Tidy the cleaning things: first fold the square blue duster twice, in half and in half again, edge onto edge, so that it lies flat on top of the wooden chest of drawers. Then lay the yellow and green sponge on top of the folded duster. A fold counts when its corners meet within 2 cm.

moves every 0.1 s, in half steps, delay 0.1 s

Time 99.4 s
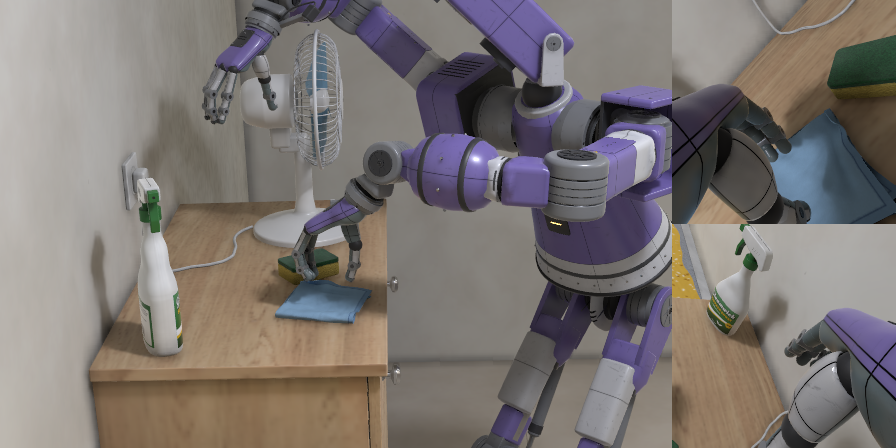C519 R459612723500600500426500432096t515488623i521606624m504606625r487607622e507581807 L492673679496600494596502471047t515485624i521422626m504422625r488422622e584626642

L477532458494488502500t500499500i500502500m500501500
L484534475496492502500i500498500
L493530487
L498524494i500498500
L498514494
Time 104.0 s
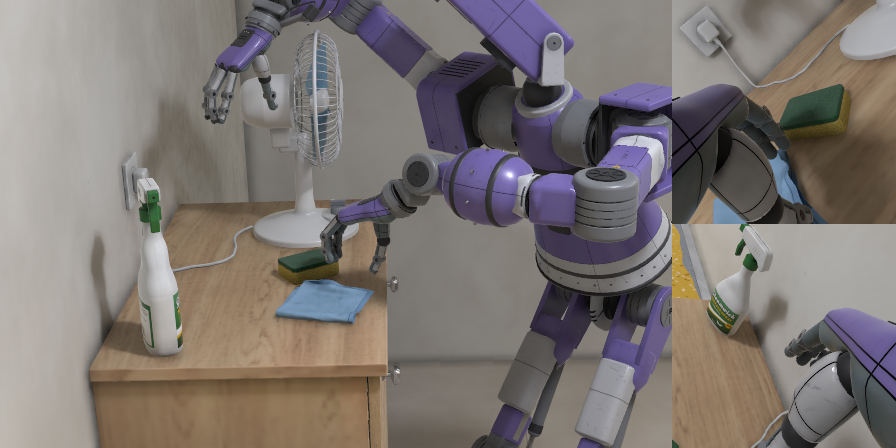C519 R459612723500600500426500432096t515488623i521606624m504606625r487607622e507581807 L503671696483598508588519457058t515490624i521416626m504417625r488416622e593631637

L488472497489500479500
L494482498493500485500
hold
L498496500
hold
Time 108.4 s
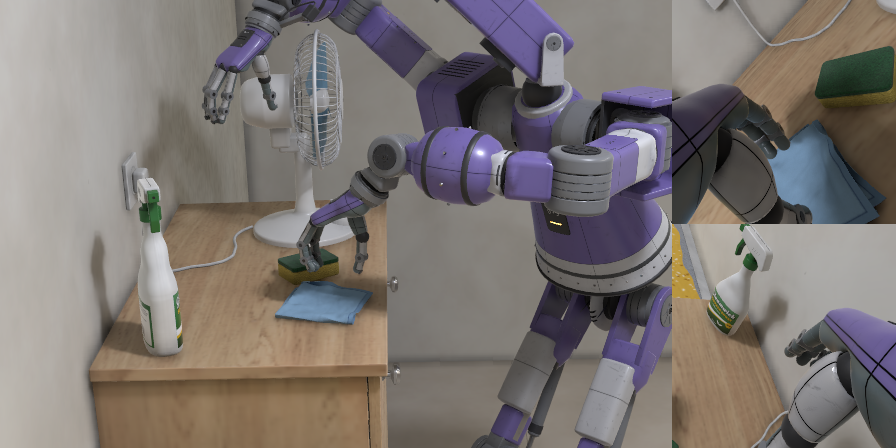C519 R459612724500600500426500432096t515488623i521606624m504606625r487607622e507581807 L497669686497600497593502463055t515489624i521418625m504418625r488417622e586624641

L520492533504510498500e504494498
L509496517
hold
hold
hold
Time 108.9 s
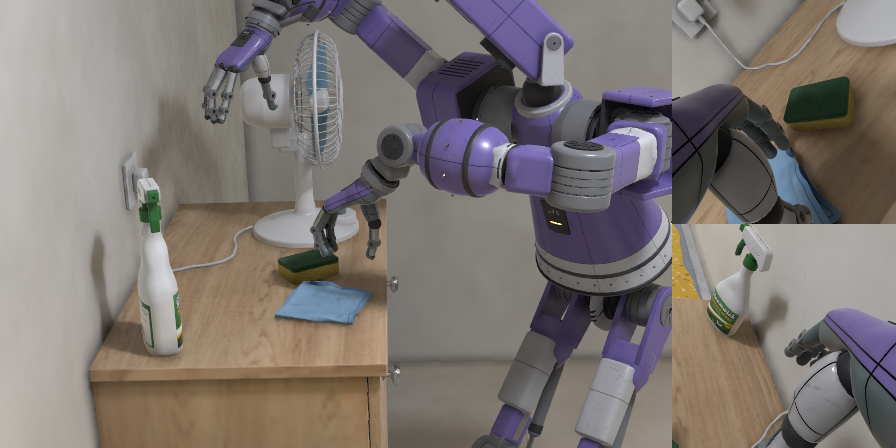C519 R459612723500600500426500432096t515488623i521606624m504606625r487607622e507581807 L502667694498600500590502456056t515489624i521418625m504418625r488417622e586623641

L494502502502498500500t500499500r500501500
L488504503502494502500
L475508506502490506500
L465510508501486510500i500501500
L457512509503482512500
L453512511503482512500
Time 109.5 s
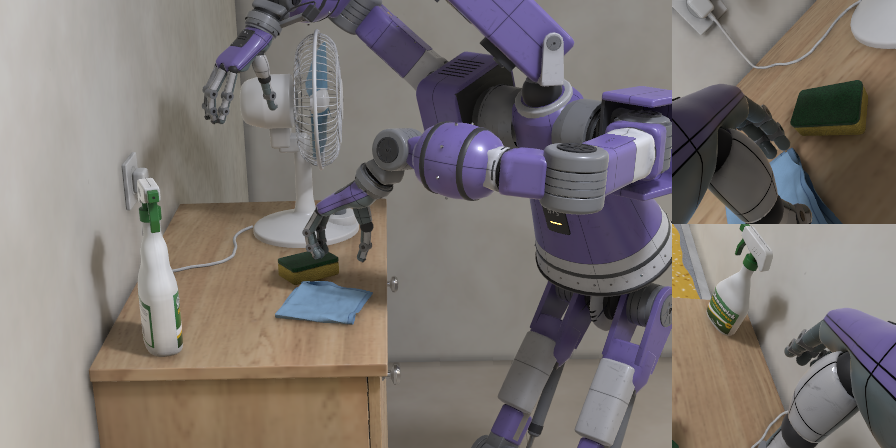C519 R459612723500600500426500432096t515488623i521606624m504606625r487607622e507581807 L497668695494600501592506462055t515488624i521418625m504418625r488418622e584624642

L453514511503482512500
L455514511503482512500
L455512511503480512500
L455514511503480512500
L459516509503484512500
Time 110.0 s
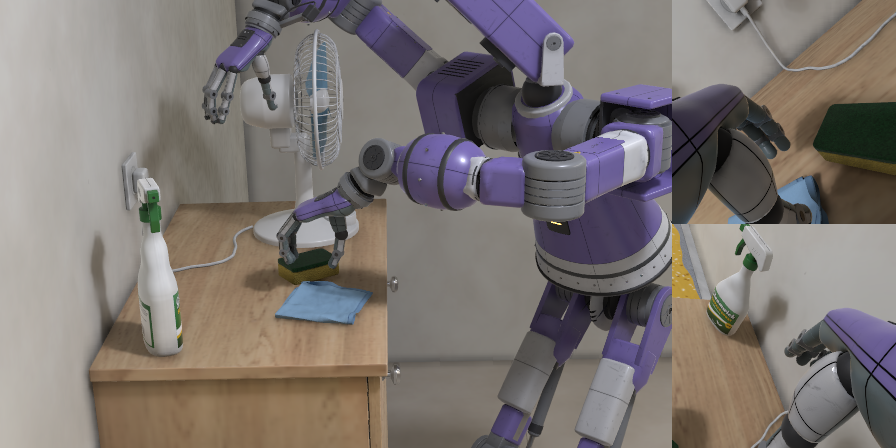C519 R459612723500600500426500432096t515488623i521606624m504606625r487607622e507581807 L484672698483599503596517479054t515488624i521419625m504418625r488418622e577628647

L467518508503488510500e481516517
L478522504502492506500
L488524503500494504500
L496526502
L500526500
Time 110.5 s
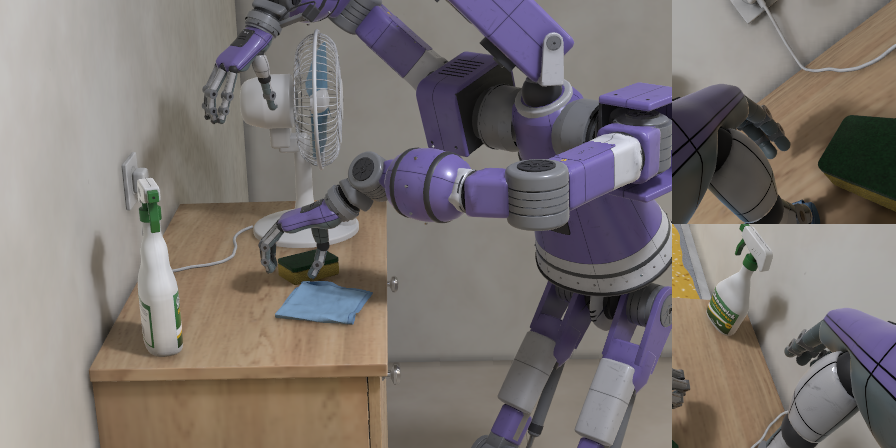C519 R459612724500600500426500432096t515488623i521606624m504606625r487607622e507581807 L476677700476597502597524490054t515488624i521419625m504418625r488418622e572633651

L498518500
L494510500
L490502501
L488500501
L490500501
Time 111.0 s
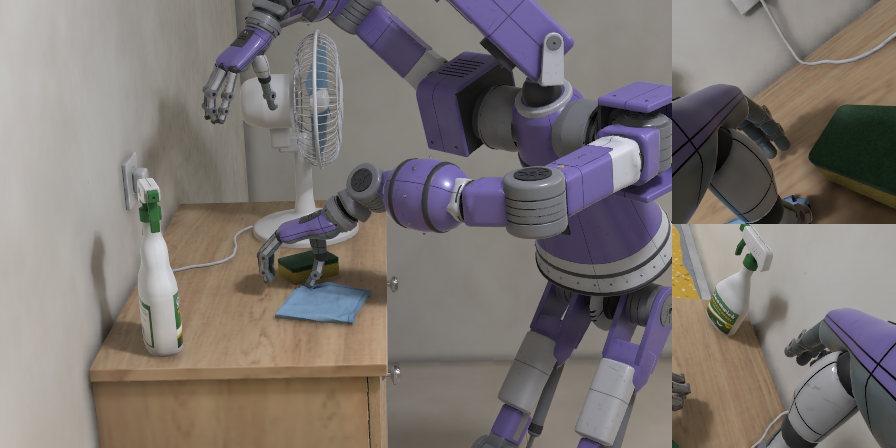C519 R459612724500600500426500432096t515488623i521606624m504606625r487607622e507581807 L475681700476597502597524490054t515488624i521419625m504418625r488418622e571636652

hold
L498500500
hold
hold
L500492502
L500482500
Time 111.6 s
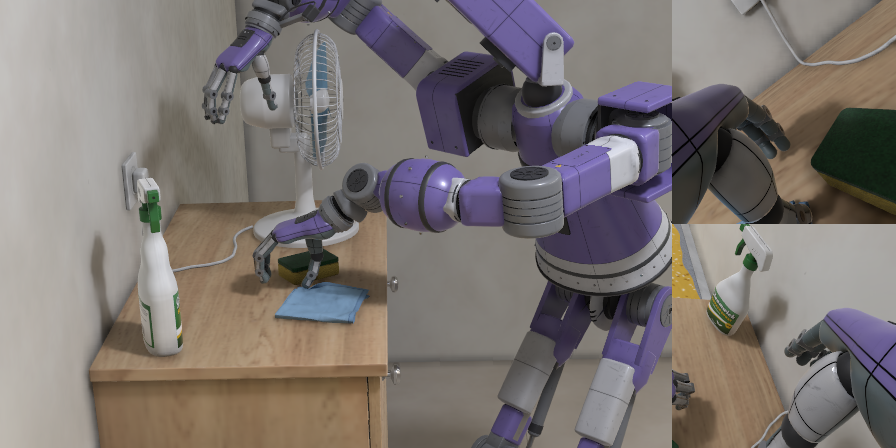C519 R459612723500600500426500432096t515488623i521606624m504606625r487607622e507581807 L474681700476597502597524490054t515488624i521419625m504418625r488418622e571636653

L504470500500502498500
L510462499500504496500t500503500i500497500m500498500r500497500
L526460498498512494500t500508500i500492500m500492500r500492500
L544462497497520490500e521458479
L560466498495526484500
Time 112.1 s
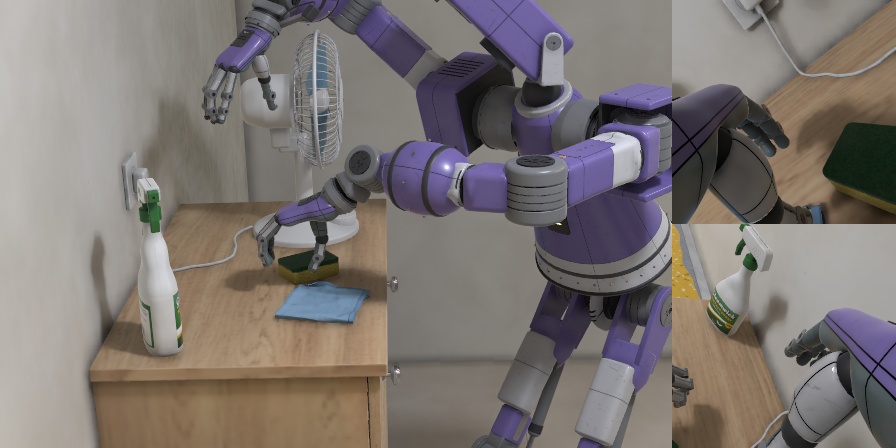C519 R459612724500600500426500432096t515488623i521606624m504606625r487607622e507581807 L478673700479598503596521484064t515492624i521414625m504413625r488413622e572631651

L570472499495528480500
L570476499495530480500
L564478498495528482500
L548482497495520486500
L532488498497514490500
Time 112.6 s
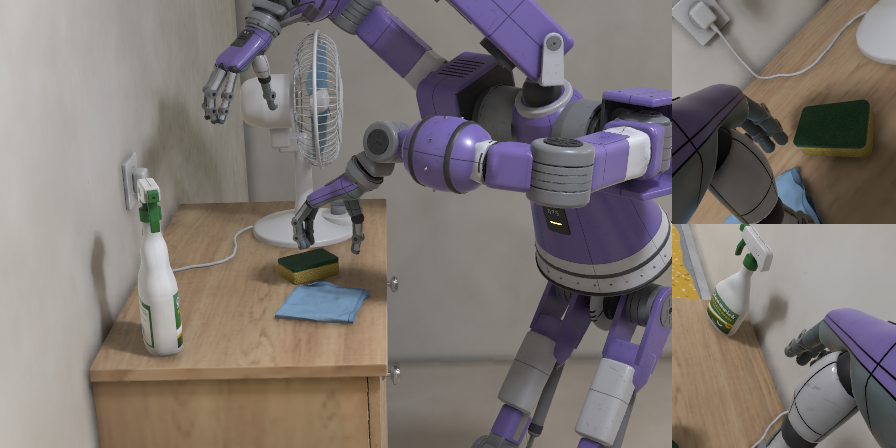C519 R459612723500600500426500432096t515488623i521606624m504606625r487607622e507581807 L495665699495600501592505460070t515496624i521411625m504410625r488410622e580622645

hold
L504498500
hold
L500500500
Lt500501500i500499500r500499500
L496500506500504500500t500507500i500493500m500494500r500493500
L491500511500510500500t500508500i500492500m500492500r500492500
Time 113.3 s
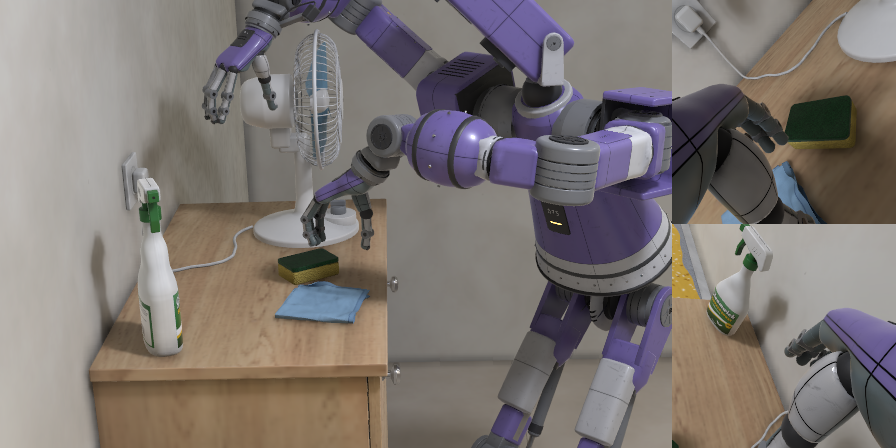C519 R459612724500600500426500432096t515488623i521606624m504606625r487607622e507581807 L498664699498600500590502456070t515496624i521411625m504410625r488410622e581621644

L485500521500518500500
L480500531498526500500
L475498536498532500500
L473496538498534502500e464506532
L471498540498534502500e457506539
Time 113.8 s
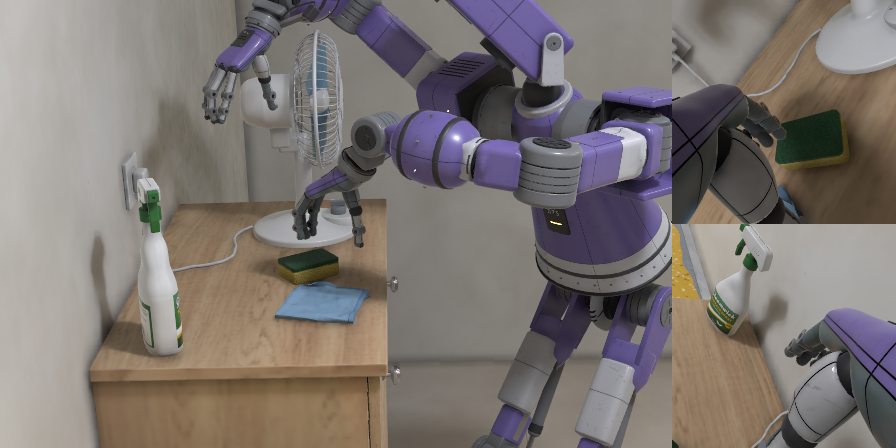C519 R459612723500600500426500432096t515488623i521606624m504606625r487607622e507581807 L494664706499600500580501440086t515504624i521403625m504403625r488402622e575623649

L471498540498534500500e455508545
L471500540498534500500
L473502536498532502500
L480514531498526502500e471504538
L484522523500520502500e480498529
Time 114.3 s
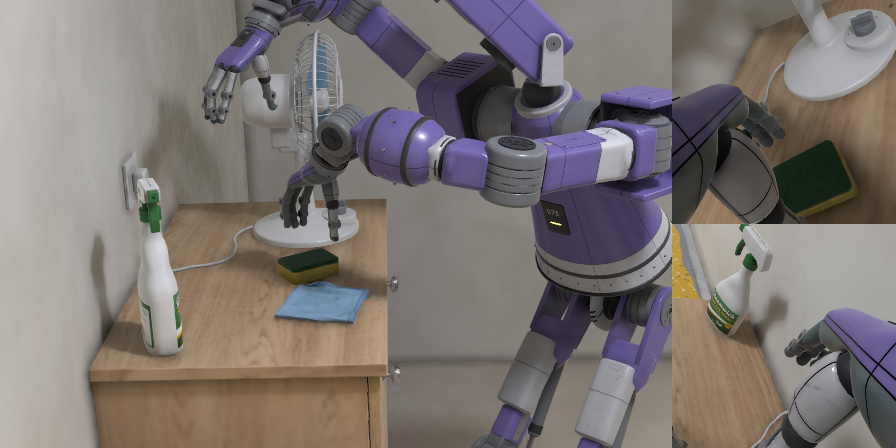C519 R459612724500600500426500432096t515488623i521606624m504606625r487607622e507581807 L487664716498600498558500418086t515504624i521403625m504403625r488402622e564626661

L491526513500512500500e489504517
L496526506500506500500e493510508
L498516502
hold
hold
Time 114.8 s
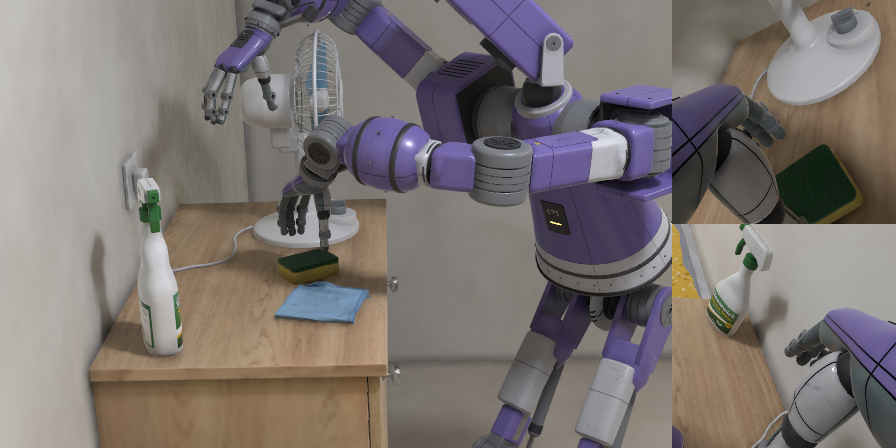C519 R459613724500600500426500432096t515488623i521606624m504606625r487607622e507581807 L484670719497600498549500413086t515504624i521403625m504403625r488402622e560627665

hold
L500508498
L500520498
L502534500
L502544500
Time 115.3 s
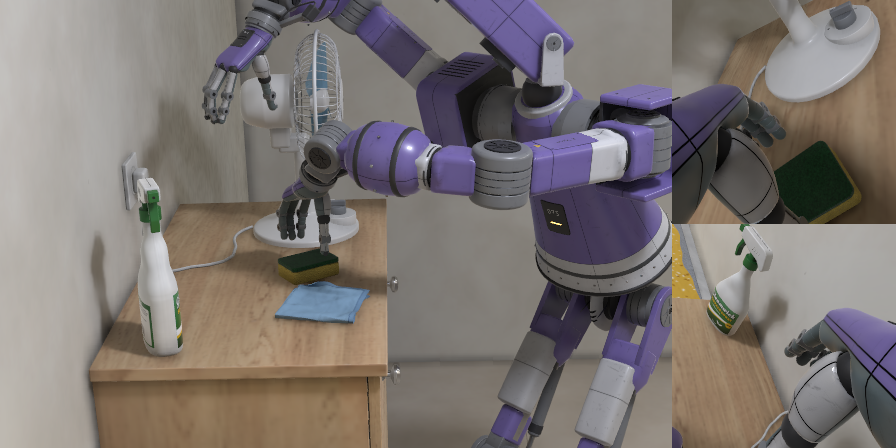C519 R459612723500600500426500432096t515488623i521606624m504606625r487607622e507581807 L484672719497600498549500413086t515504624i521403625m504403625r488402622e561628665

L500546500
L498538500t500495500i500504500m500504500r500502500
L500526500t500489500i500510500m500509500r500508500
L500512500t500486500i500514500m500513500r500512500
Lt500486500i500513500m500513500r500512500
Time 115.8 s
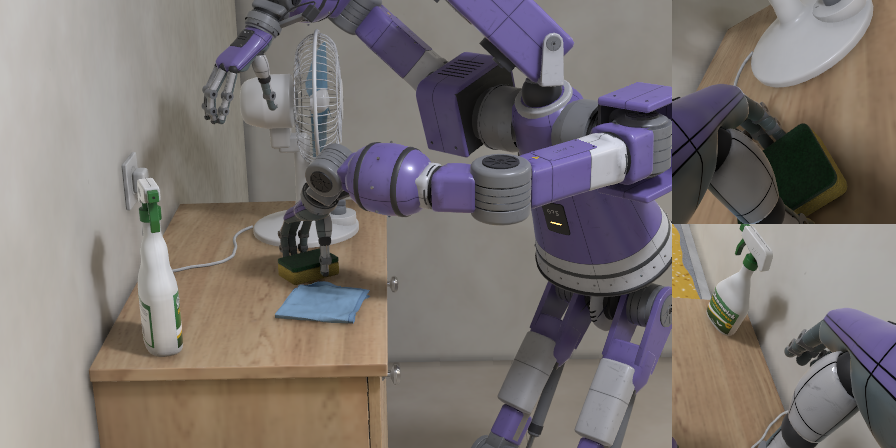C519 R459612723500600500426500432096t515488623i521606624m504606625r487607622e507581807 L484682719497600498549500413072t515497624i521410625m504409625r488407622e561634665

Lt500494500i500506500m500511500r500512500
L500500500t500495500i500506500m500505500r500505500
Lm500504500r500504500
hold
Lt500499500i500501500m500500501r500503500
Lt500494500i500503500m500501500r500506500
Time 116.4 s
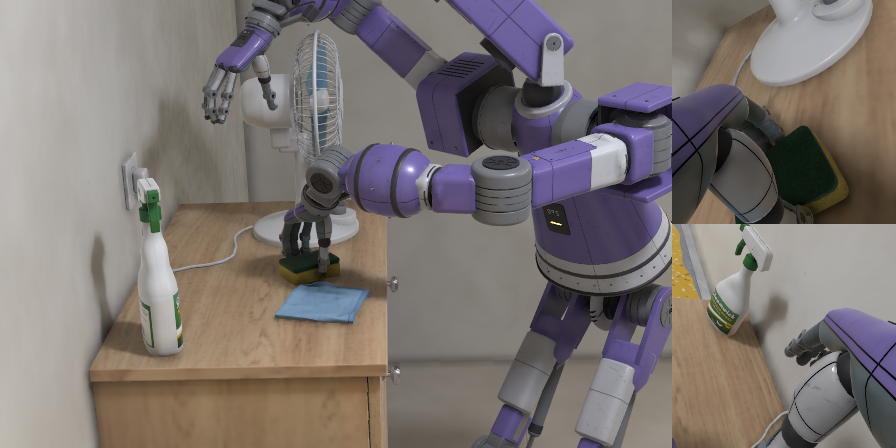C519 R459612723500600500426500432096t515488623i521606624m504606625r487607622e507581807 L484682719497600498549500413055t515490624i521420625m504420625r488420622e561634665

Lt500490500i500505500m500503500
Lt501486499i500507499m500504499
Li500507499m500504499
Lt500488498i500507499m500504499r500504500
Lt500490499i500506500r500505500
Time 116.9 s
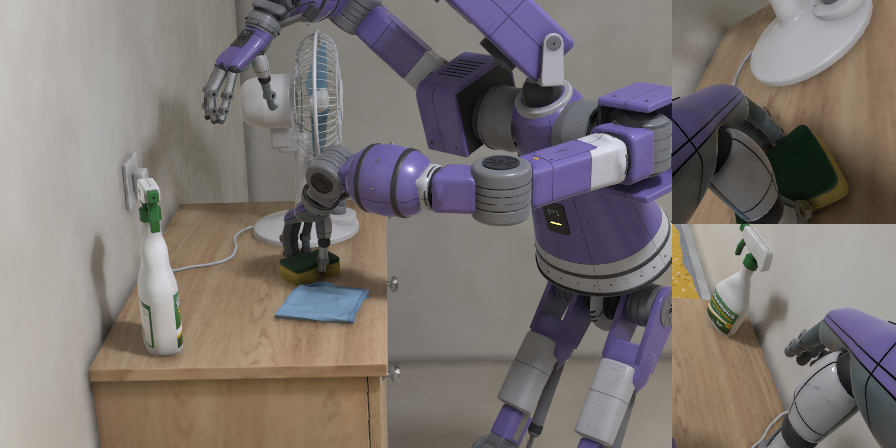C519 R459612723500600500426500432096t515488623i521606624m504606625r487607622e507581807 L484682719497600498549500413047t516485624i521423625m504422625r488423622e561634665

Lt500493500i500505500m500503500
Lt499495500i500503500r500504499
Lt499496500r500504499
Lt499496500
Lt499497500i500502500m500501500
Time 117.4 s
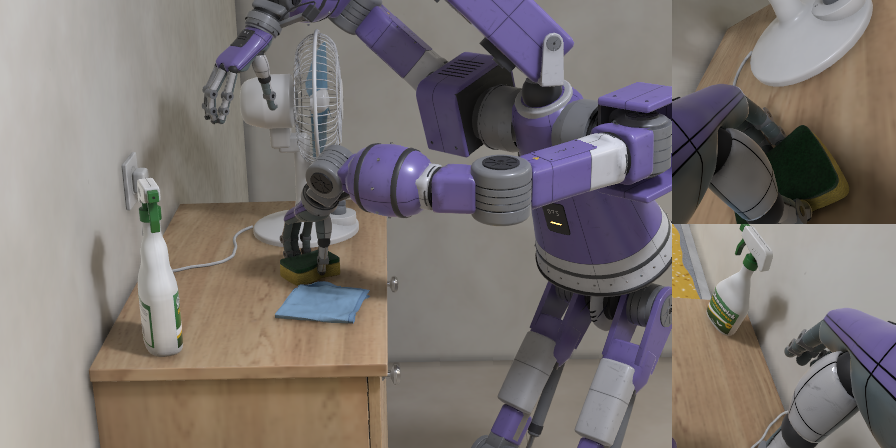C519 R459612724500600500426500432096t515488623i521606624m504606625r487607622e507581807 L484682719497600498549500413046t516485625i521424625m504424625r487427622e561634665

hold
hold
L500490494t499496500i500502500
L501476488
L504458474i500502500
L507450462t500495499e513468481
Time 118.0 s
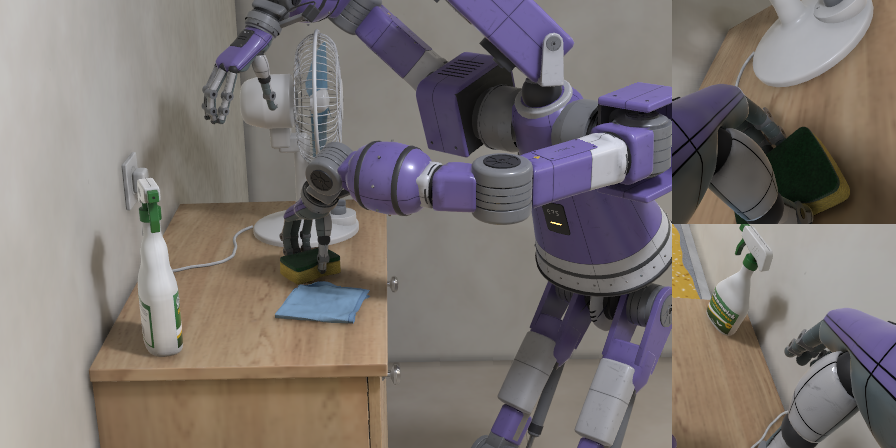C519 R459612724500600500426500432096t515488623i521606624m504606625r487607622e507581807 L484680718497600498549500413050t515488625i521423626m504424625r487427622e561633664

L510456443
L513468425
L514482411
L514492411
L514502417
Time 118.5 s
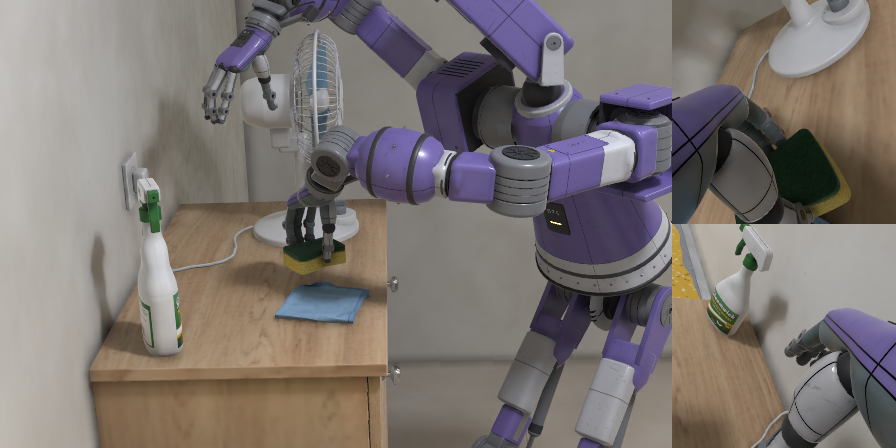C519 R459612723500600500426500432096t515488623i521606624m504606625r487607622e507581807 L487670702497600498549500413050t516489624i521423626m504424625r487427622e567629657

L513512423t499495500
L510526437e519510481
L507538454
L504540472
L503536484t499493500
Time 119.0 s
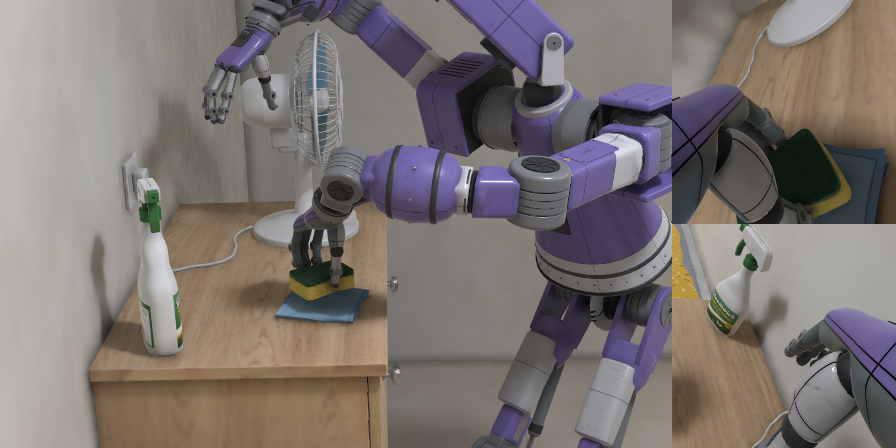C519 R459612723500600500426500432096t515488623i521606624m504606625r487607622e507581807 L490674683497600499549500413051t516489624i521423626m504424625r487427622e573632651

L501524492
L500514498
L500506502
hold
Lt500495500
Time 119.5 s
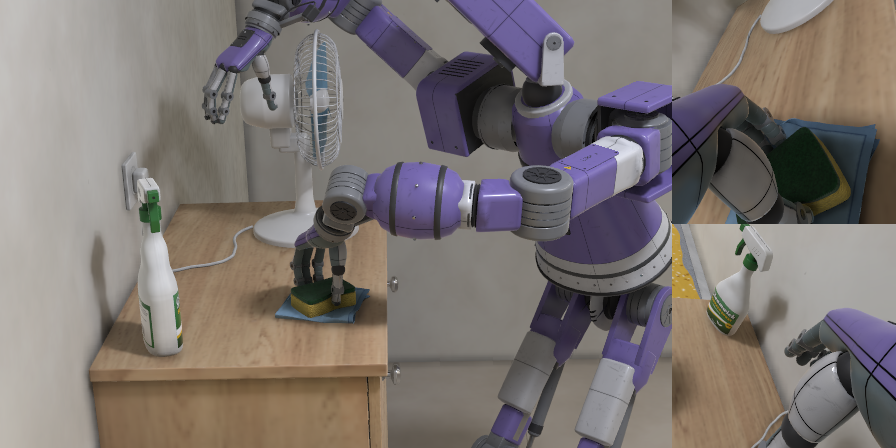C519 R459612723500600500426500432096t515488623i521606624m504606625r487607622e507581807 L490680681497600498549500413050t516488625i521423626m504424625r487427622e573635650

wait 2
Lt499498500i500498500m500497500r500498500
Lt499503500i500492500m500491500r500489500
Lt499507500i500488500m500487500r500485500
Lt499507500i500489500m500489500r500485499
Lt500505499m500494500
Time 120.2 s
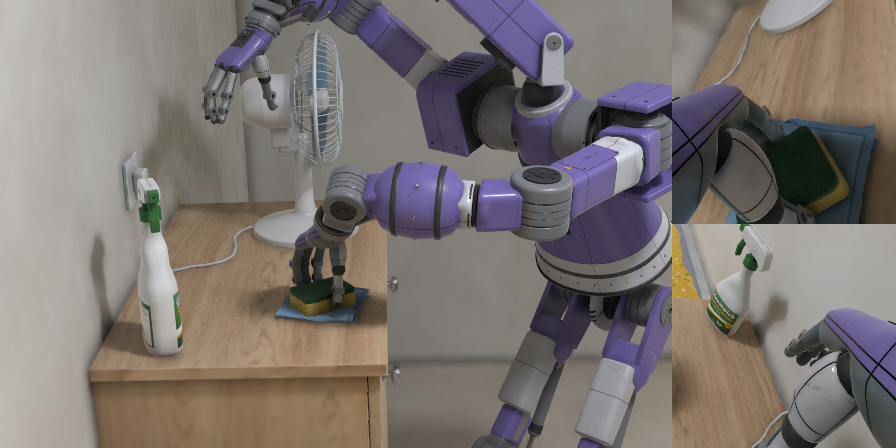C519 R459612723500600500426500432096t515488623i521606624m504606625r487607622e507581807 L491680681497600498549500413062t515492625i521415626m504416625r487417622e573635650

Li500498500r500496500
L500498500
L500492500t500503500i500498500m500497500r500498500
L500476500t500505500i500495499m500494500r500495500
L500458498
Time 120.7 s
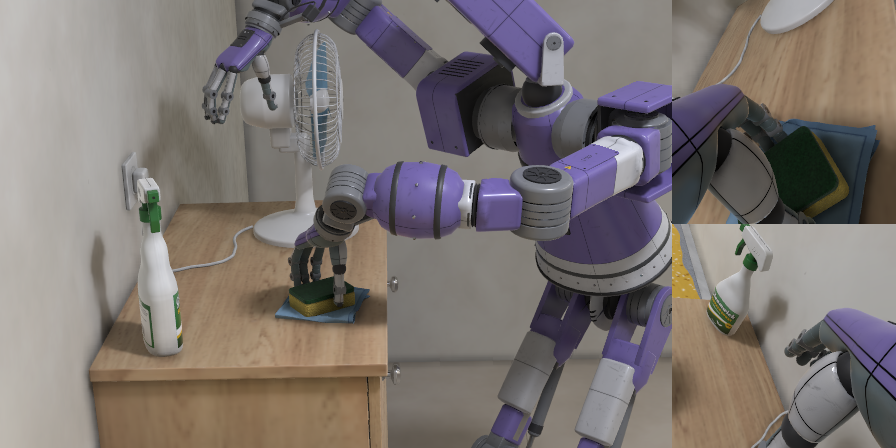C519 R459612723500600500426500432096t515488623i521606624m504606625r487607622e507581807 L491679681497600498549500413074t515498624i521409626m504409625r487408622e573635650

L502440496t500503500i500497500
L509430493e504458494
L519428479
L533428464
L543430453
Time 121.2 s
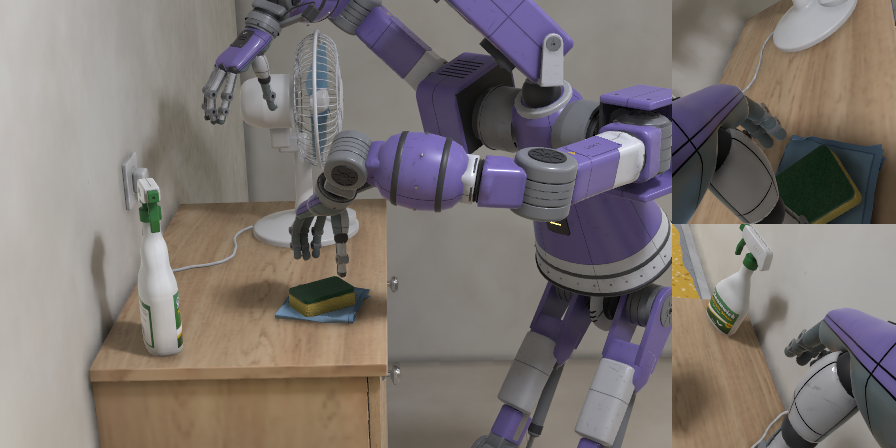C519 R459613724500600500426500432096t515488623i521606624m504606625r487607622e507581807 L493664679497600498549500413084t515503624i521404626m504404625r487403622e575627649

L548432447
L548436447
L543442455e533468482
L533454464
L522470475
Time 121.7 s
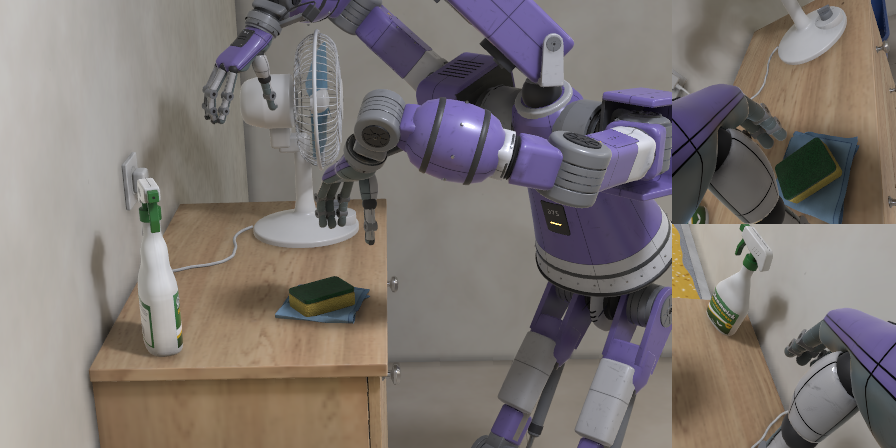C519 R459612723500600500426500432096t515488623i521606624m504606625r487607622e507581807 L504647666497600498549500413084t515503624i521404626m504404625r487403622e584619642

L511490489
L502496496
hold
hold
hold
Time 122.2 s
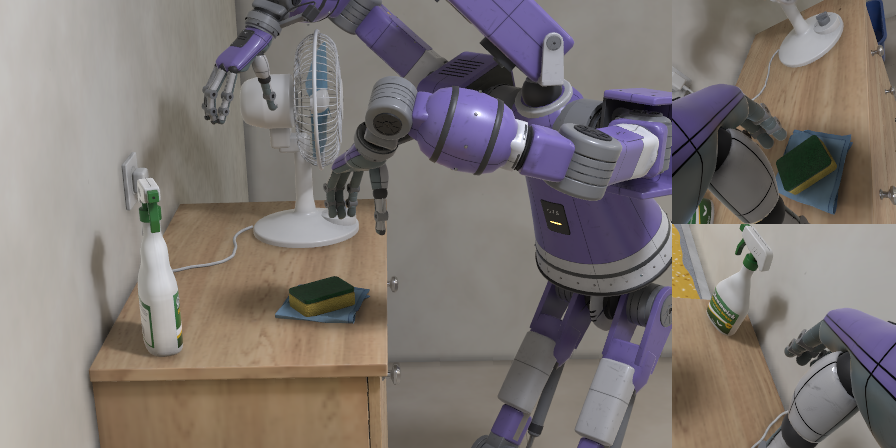C519 R459612723500600500426500432096t515488623i521606624m504606625r487607622e507581807 L507643663497600498549500413084t515503624i521404626m504404625r487403622e587617641

hold
hold
hold
hold
hold
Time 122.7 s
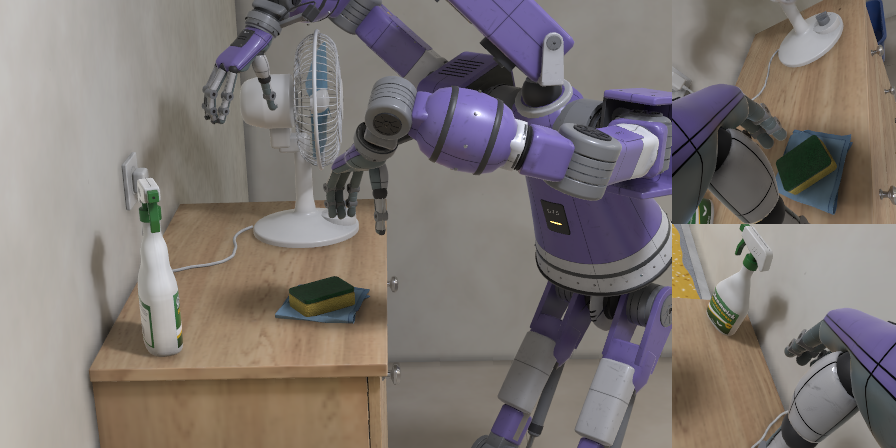C519 R459612723500600500426500432096t515488623i521606624m504606625r487607622e507581807 L507643663497600498549500413084t515503624i521404626m504404625r487403622e587617642

done
